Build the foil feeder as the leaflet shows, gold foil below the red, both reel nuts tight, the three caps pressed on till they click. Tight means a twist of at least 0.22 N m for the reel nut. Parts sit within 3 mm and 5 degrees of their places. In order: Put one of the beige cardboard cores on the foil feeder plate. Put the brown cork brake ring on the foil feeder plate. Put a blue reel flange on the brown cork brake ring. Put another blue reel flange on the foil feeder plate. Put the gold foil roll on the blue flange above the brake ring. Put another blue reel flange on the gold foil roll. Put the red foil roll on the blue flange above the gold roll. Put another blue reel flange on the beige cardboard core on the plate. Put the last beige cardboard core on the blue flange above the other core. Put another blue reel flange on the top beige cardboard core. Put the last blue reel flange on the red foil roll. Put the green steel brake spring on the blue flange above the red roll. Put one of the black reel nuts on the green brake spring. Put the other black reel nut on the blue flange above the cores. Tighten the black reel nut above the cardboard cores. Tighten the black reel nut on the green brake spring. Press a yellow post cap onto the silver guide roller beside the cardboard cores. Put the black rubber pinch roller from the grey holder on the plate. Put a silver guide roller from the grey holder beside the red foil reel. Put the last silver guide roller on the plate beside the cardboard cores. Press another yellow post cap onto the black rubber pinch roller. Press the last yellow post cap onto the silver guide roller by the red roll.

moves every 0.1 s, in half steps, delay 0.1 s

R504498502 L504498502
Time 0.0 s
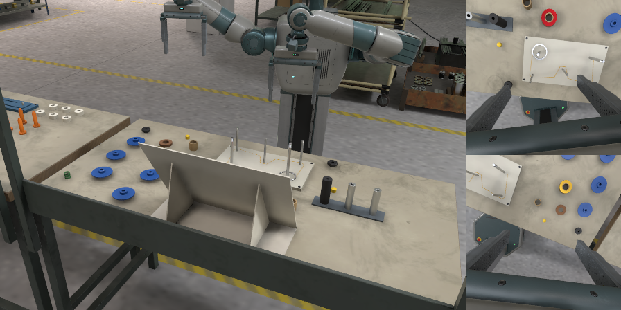C529 R459608632500600500401500513128e435556712 L551630577500600500401500514128e633585581

B501496499
B503486497
B507473495
B510461494
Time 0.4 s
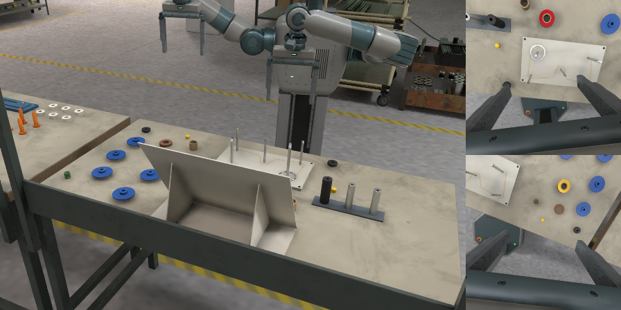C529 R456607633500600500401500514128e432556713 L548630577500600500401500514128e630585581

B512452492
B512447490
B512446490
B512450491
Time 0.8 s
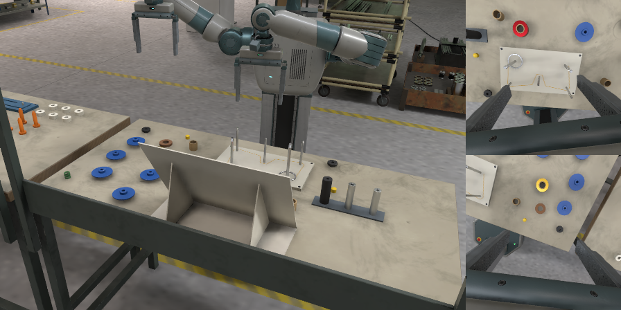C529 R430608634500600500401500517128e412556714 L521631575500600500401500517128e607585578

B511457492
R510494501 B508467494
B505479496
hold
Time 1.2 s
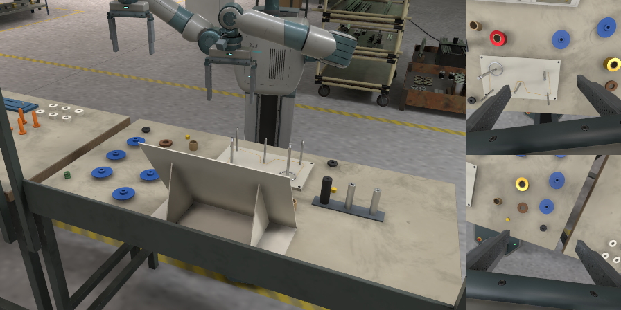C529 R410608635501600500402501519128e393556717 L500630575501600500402501519128e584585576

hold
hold
L501498502
hold
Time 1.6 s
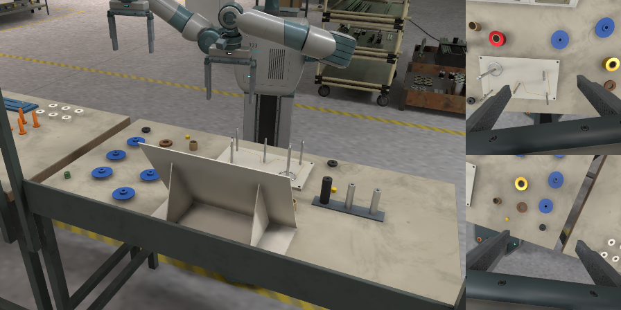C529 R412607636500600500402500519128e391555717 L501630575500600500402500519128e582585575

hold
hold
hold
R507498503 L507498500
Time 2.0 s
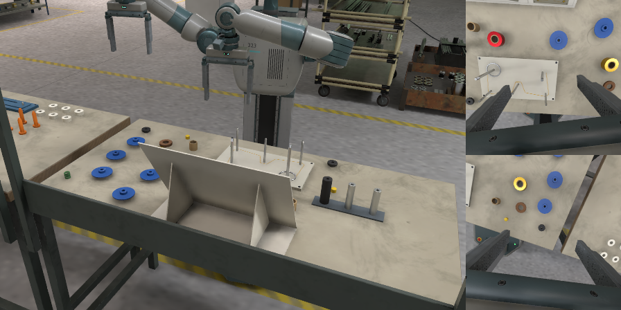C529 R410608636500600500402500519128e390556717 L499630575501600500402501519128e581585575

R502506503500502500500 L508504498e504498500
R497518507500506500500 L514512489e516494500
R493542516500516500500 L529530471500498500500e538482500
R490566525501524502500 L550546451500496500500e557486498
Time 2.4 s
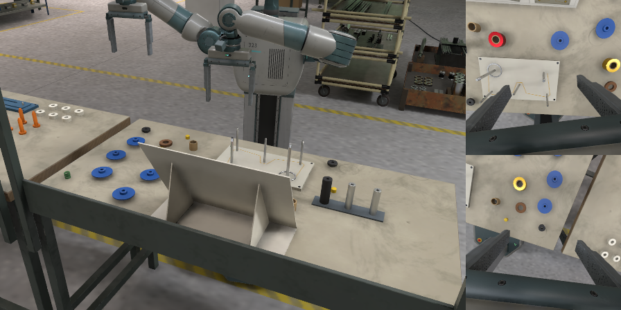C529 R410610636500600500402500521128e390557717 L501632574500600500402500519128e583585575

R488590533501532502500 L567560433500494500500e567508492
R484604535500536500500 L576570425501494502500
R482614537500540500500 L579576421501494502500
R481618538500540500500e470598532 L579576419498494501500
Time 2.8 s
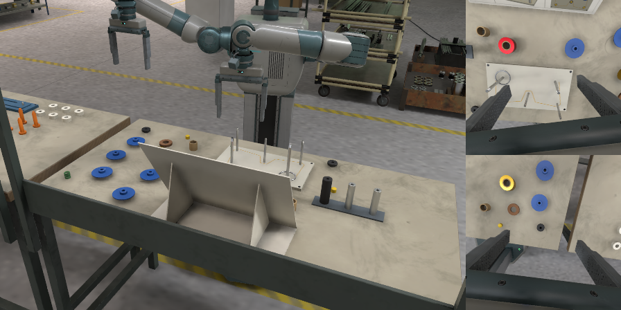C529 R407626641500600500408500539128e385568722 L511642563500600501401500516128e593585574

R482616539501540502500e486568539 L580576420498492501500
R482614539501540502500e502528546 L580576420497492499460
R485606540501538502500e511504540 L583576421499492498460
R486596534501534502500 L582578419500494500460
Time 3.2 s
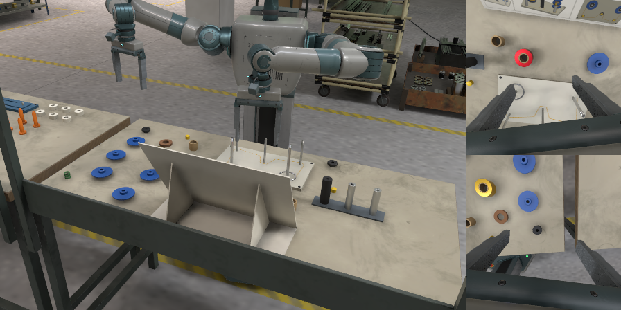C529 R403646647500600500420500560128e382581729 L524656548500600500401500512095e605594572

R495572522500524500500 L581578418498494501468
R509552506500514500500 L579578419498494501500
R531542486 L577576420497494499500
R553542468 L577574422499494498500
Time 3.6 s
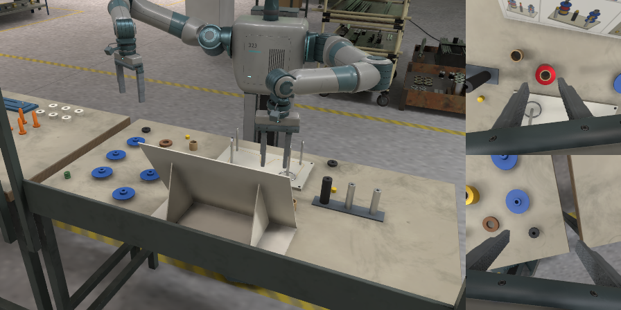C529 R403659650500600500429500571128e383580733 L538669534499600501400499508055e614603572

R564542459 L566568436499494498500
R565542458498498501500 L553558449
R564540459498498501460 L541550463498496501500
R565540460500496500460e476698393 L526536477
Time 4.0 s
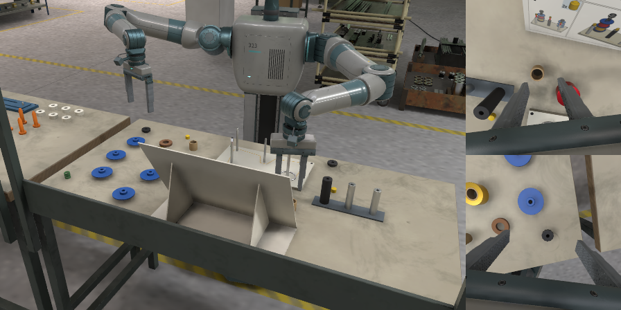C529 R413666643500600500429499571127e377594722 L548681523500600501400500505055e617610572

R565540458500498500463e491688386 L516526488
R568540454500496500500e505650382 L507516493
R578546448e514612377 L505508497
R584552446498496501500e520584380
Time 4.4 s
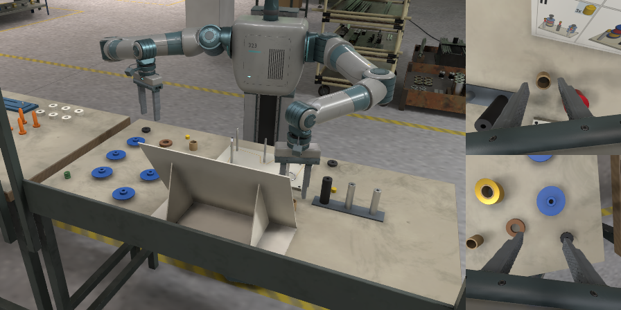C529 R424674636500600501428500570076e374624704 L550686520500600500400500505055e618613573

R579556449498496501500e521556393
R565554458e520544418
R543544474
R525530487
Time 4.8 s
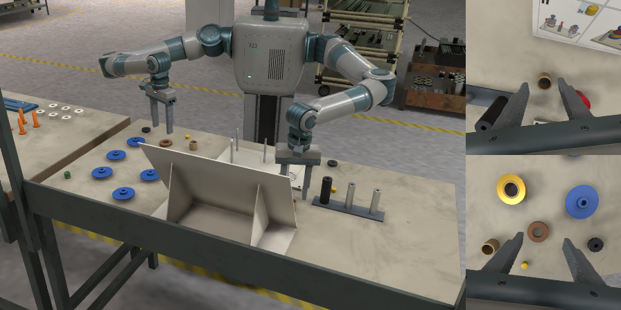C529 R436684627499600500427499568076e377636686 L551686520500600500400500505055e618613573

hold
hold
hold
hold
hold
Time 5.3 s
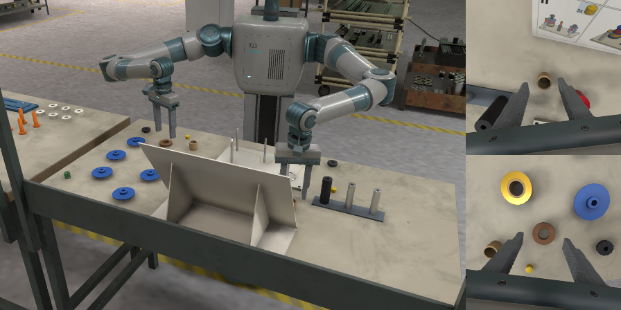C529 R438687626500600500427500568076e379638683 L551686520500600500400500505055e618613573

hold
R504496502 L502498503
hold
R504496502 L504496502
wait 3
R501500502 L501502502499500498500
R498506501 L501506502
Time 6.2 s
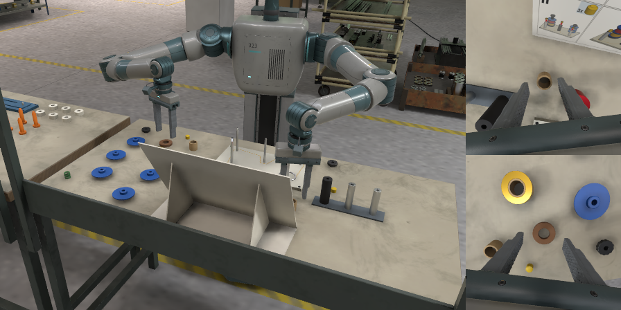C529 R438686626500600500427500568076e378638683 L551686520500600500400500505055e619613573

R498522501 L499522503
R498536501 L499536503
R500546500 L499546503
R500546500 L501544502
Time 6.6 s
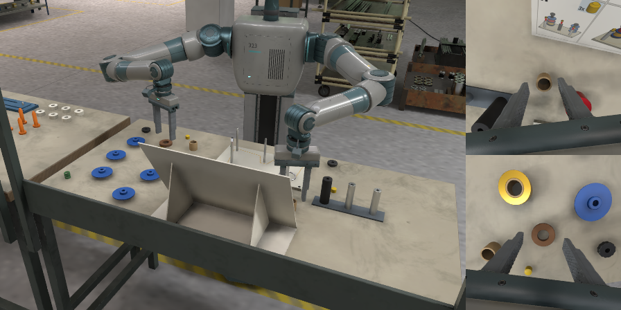C529 R438690626500600500427500568076e379639684 L550689520500600500400500505055e618615573

R501534502 L501532502
R504520502500500500468 L501518502500498500471
R503506501500506500500 L502508503500494500500
R503500501500510500500 L501502502500488500500
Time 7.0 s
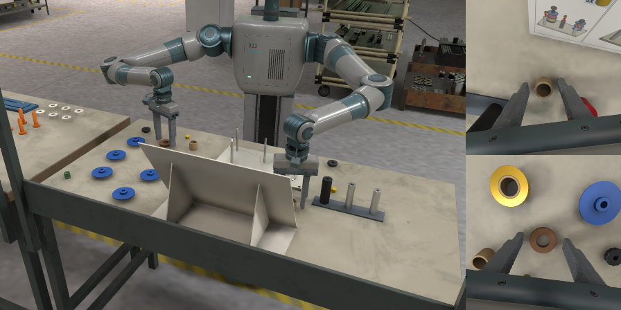C529 R437696626500600500427500568075e379641686 L550695520501600500400501504055e617618573

R501498502500510500500
L501498502500494500493
R501498502500502500491
R503496501
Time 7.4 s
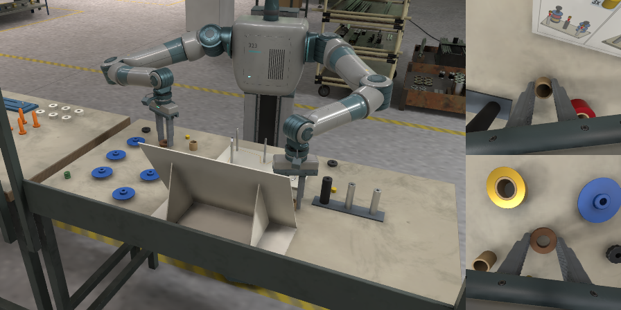C529 R437697626500600500430500572050e379642686 L550696520501600500400501499031e617618573

R503488501 L504490502
R509478499 L507478500
R524458490e509500457 L520454495
R547442478e514492423 L537432487
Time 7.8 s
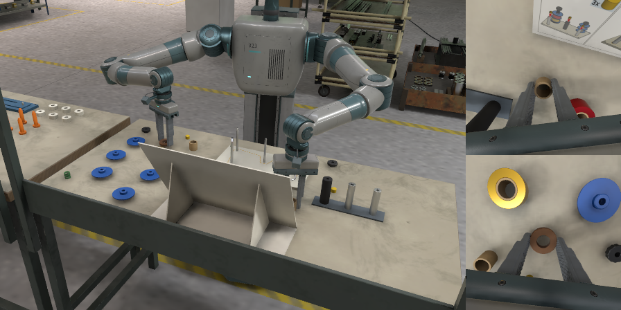C529 R438695625500600500430500572050e379641685 L550695520501600500400501499030e617618573

R575434461e526482381 L561416477500502500500
R596436450e536468356 L582410469500504500500
R611440444e545454344 L593412464501504502500
R614440442e555436344 L597412464500504500500
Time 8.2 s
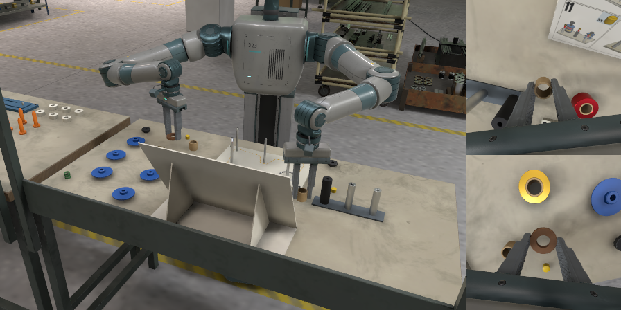C529 R448686620500600500430500572050e382639668 L559682517501600500400501500030e623611574

R617442442e560422353 L597412464500504500500
R617442442e570410361 L598410466500504500500
R617442442e576404371 L592414467500504500500
R616442441e587412381 L584424469499504498500
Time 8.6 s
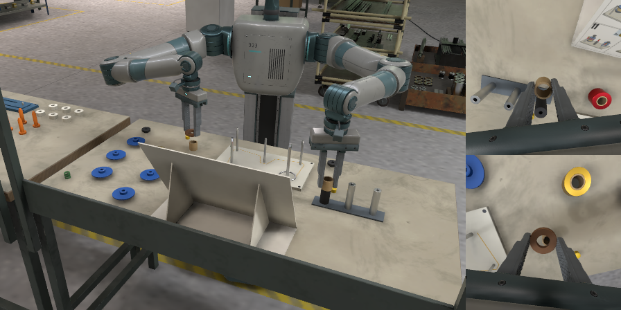C529 R468676609499600501430499572050e392626642 L575667510500600500400500502030e630603576

R614442442e595430390 L562444479499504498500
R614442442 L541462487
R617448442e603444409 L520482495e492498498
R618450440e607434418 Le493496500
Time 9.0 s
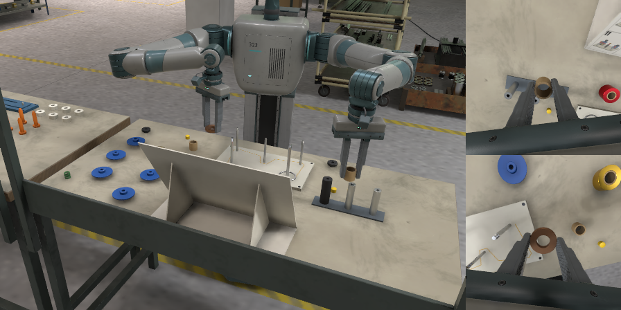C529 R488666599499600501430499572050e408613622 L587657505500600500400500505030e633598577

R620460439e609444426
R622470439
R624478438
R623482436
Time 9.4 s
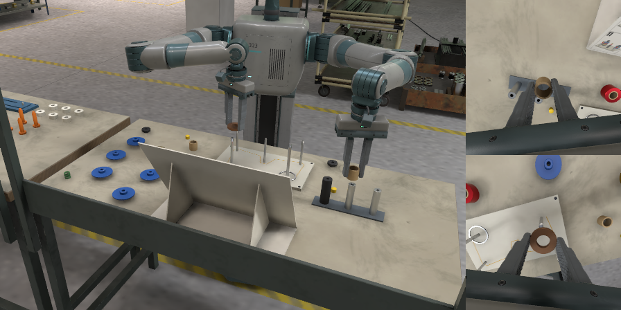C529 R508659588499600501430499572050e427603608 L588656505501600500400501505030e633598577

R623482436
R623484436
R623484436
R620488439
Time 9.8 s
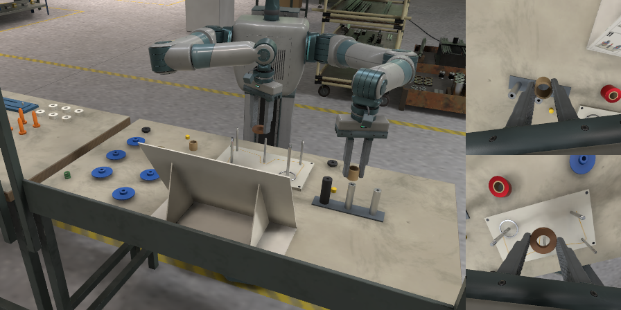C529 R530656576499600501430499572050e449601599 L588656505500600500400500505030e633598577

R603500446
R583514456
R552522473
R527522486
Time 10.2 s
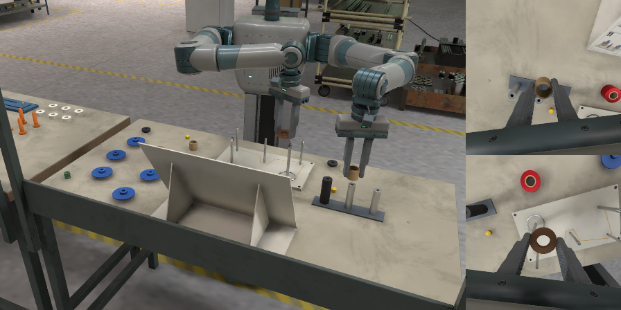C529 R548656566499600501430499572050e470600595 L589656505500600500400500505030e633598577

hold
R500506500
hold
hold
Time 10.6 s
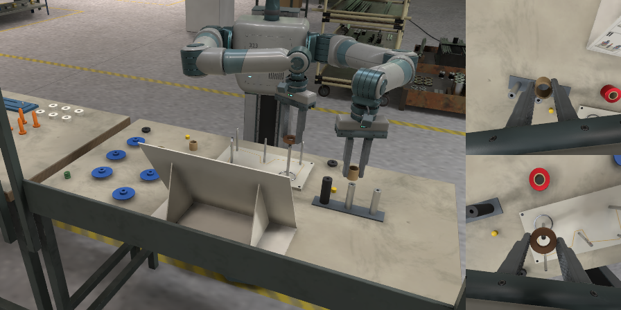C529 R552659564500600500430500572050e473601594 L588656505500600500400500505030e633598577

hold
hold
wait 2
R495498503 L495496503
hold
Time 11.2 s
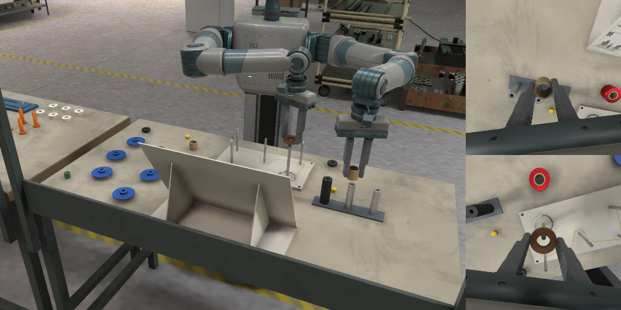C529 R552659564500600500430500572050e473601594 L588656505500600500400500505030e633598577

R495498503
L498496504
hold
hold
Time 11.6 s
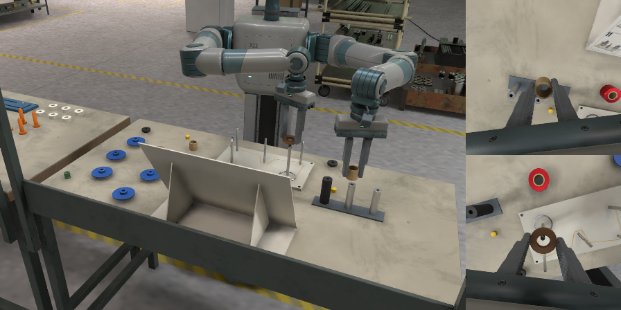C529 R551659564500600500430500572050e472602594 L588656505500600500400500505030e632597577

R499500503
R500508504
R500528504
R500550504
R499572503
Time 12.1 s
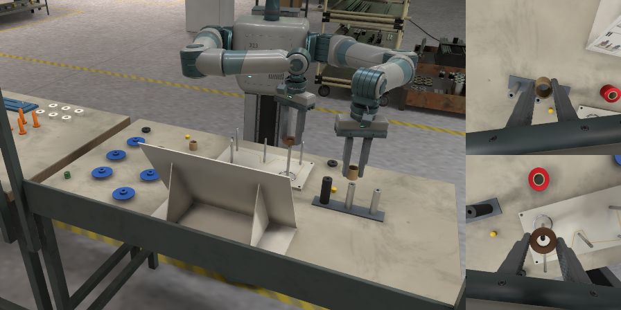C529 R552661564500600500430500572050e473603594 L588656505500600500400500505030e633597577

R499586503
R499592503
R499592503
R498588504
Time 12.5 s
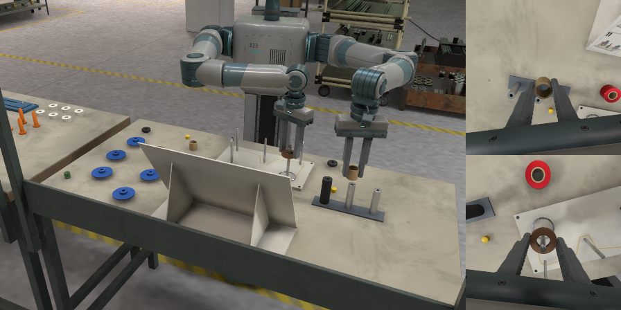C529 R552675564500600501430500572050e472611594 L588656505500600500400500505030e633597577

R499582503
R498566504
R499548503
R499530503
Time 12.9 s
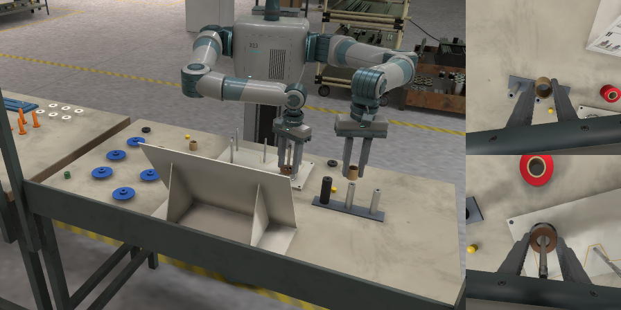C529 R552689565500600501430499572050e472619594 L588656505500600500400500505030e633597577

R499516503
R499506503
R498502501500502500518
R497498502500506500500
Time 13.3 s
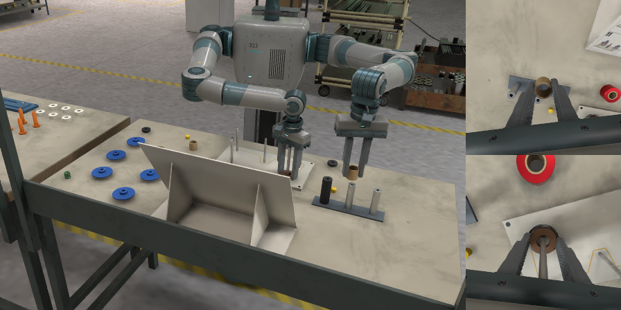C529 R552694565500600500430500572050e472622594 L588656505500600500400500505030e633597577

R498496501498512501500
R499488503
R499474503500506500500
R499446503
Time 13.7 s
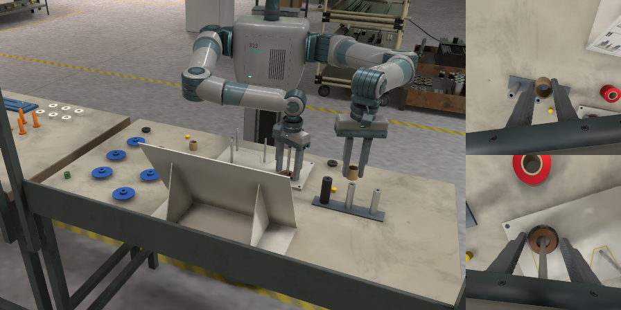C529 R552693564499600500434500575068e472622594 L588656505500600500400500505030e633597577

R499418503
R497392502
R495380503
R487386501
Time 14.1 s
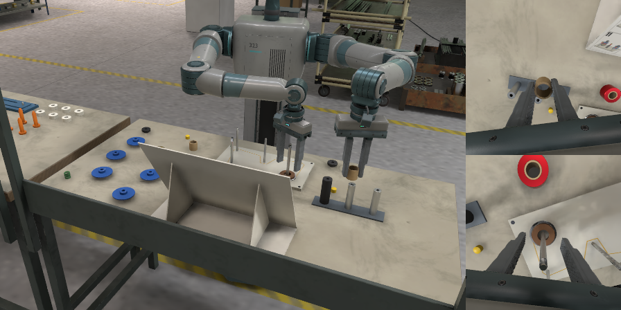C529 R552682564500600500435500576068e472615594 L588656505500600500400500505030e633597577

R472404501
R441442499500498500500
R412480495500496500500
R388510493500494500500
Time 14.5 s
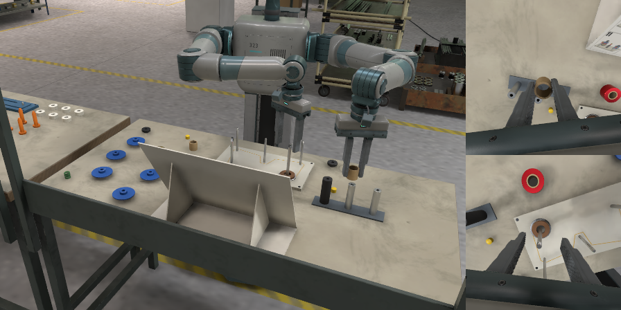C529 R548665564500600500434500575068e468605594 L588656505500600500400500505030e633597577

R378526493
R374534493500494500500
R374536493500494500480
R374538493500494500500
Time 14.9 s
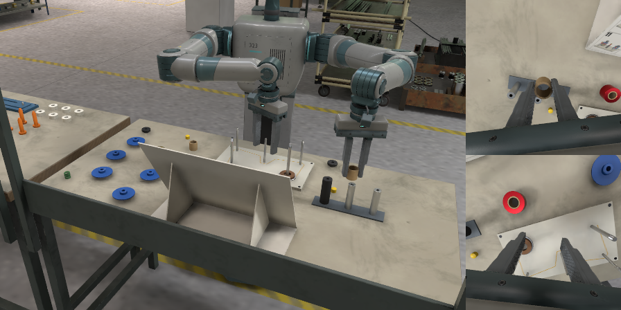C529 R528668562500600500432500573068e451607598 L588656505500600500400500505030e633597577

R373536491
R371536492501496502500
R371536492501494502500
R371536492500494500500
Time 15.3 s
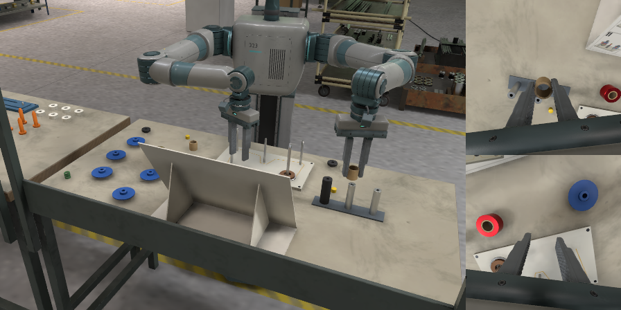C529 R507675561500600500430500571048e433612605 L588656505500600500400500505030e633598577

R375538492500494500500
R389540495
R408540495500496500500
R438534498
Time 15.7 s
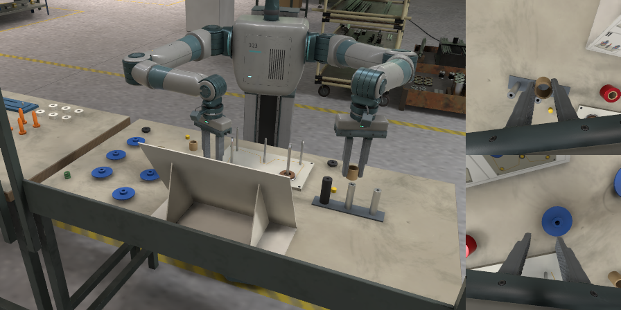C529 R485681559501600500427500569048e419616613 L588656505500600500400500505030e633598577

R465526500
hold
R496504500499500503500
hold
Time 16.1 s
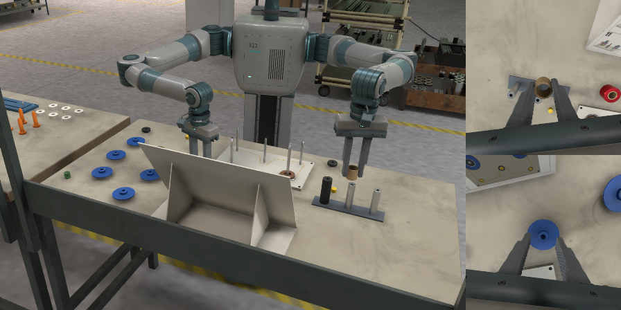C529 R477687559501600500427500568048e414619617 L588656505500600500400501505030e633598577

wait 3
R501498502
hold
hold
R501498502
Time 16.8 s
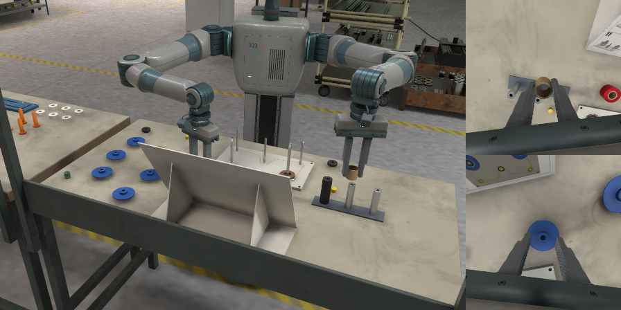C529 R477687558500600500427500568048e415619617 L588656505500600500400500505030e633598577

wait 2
R501500502499500498500
R502504503
R500516504
R500526504
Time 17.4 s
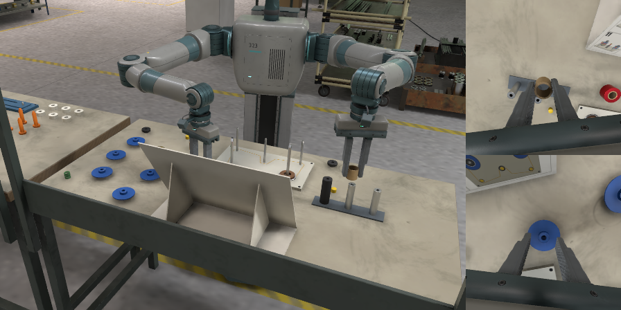C529 R478687558500600500427500568048e415619617 L588656505500600500400500505030e633598577

R500532504
R501530502
R501520502
R501512502500500500468
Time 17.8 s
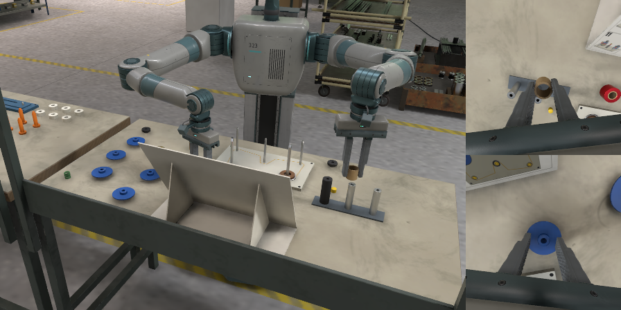C529 R478693559500600500427500568048e415622617 L588656505500600500400500505030e633598577

R499504503500506500500
R499500503500512500500
hold
hold
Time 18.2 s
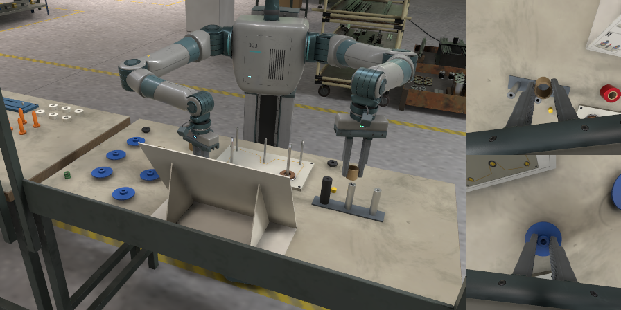C529 R478694559500600500429500571024e415623617 L588656505500600500400500505030e633598577

hold
R499498503500502500490
R501490502
R507480503
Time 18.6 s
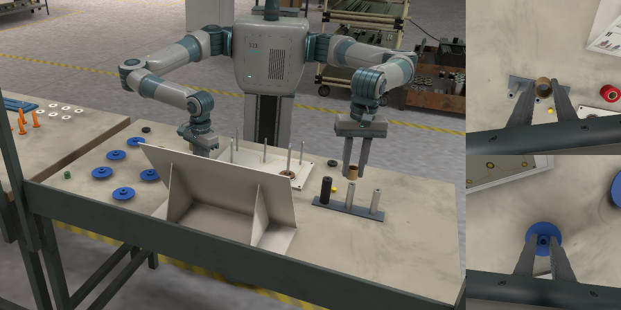C529 R478694559500600500431500572023e415623617 L588656505500600500400500505030e633598577

R524458504
R544440506
R573430509
R598432510e563460454
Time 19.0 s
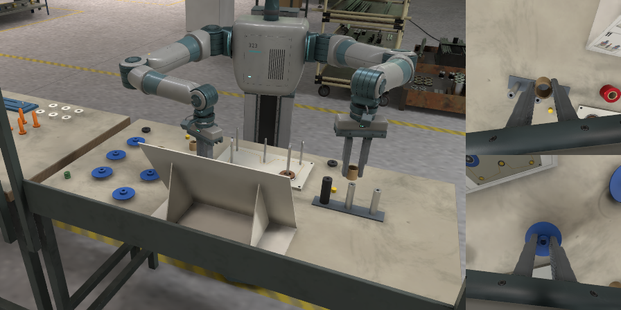C529 R482687559500600500431500572023e417620615 L588656505501600500400501505030e633598577

R614436510
R619436511
R622436512
R622438515
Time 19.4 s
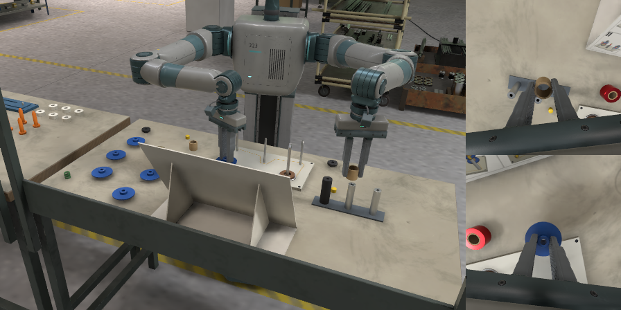C529 R502676560500600500431500572023e428613607 L588656505500600500400500505030e633598577

R621438513
R622438512
R622438512
R622438515499498498500
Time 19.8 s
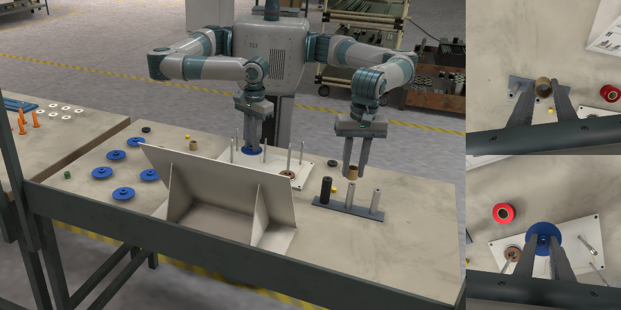C529 R523665562500600500431500572023e444607600 L588656505500600500400500505030e633598577

R621440513
R616444513
R599462512
R579482510
